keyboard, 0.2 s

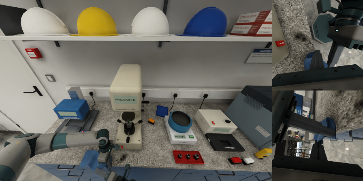R -252 768 194, -88 28 38, 26 96 -11, 3. L -180 780 227, 6 97 -24, -10 -23 -97, 0. Camera 1658, 0 56 83, 100 0 0

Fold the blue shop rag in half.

R> d13 r1 w3 e1 j1 x3
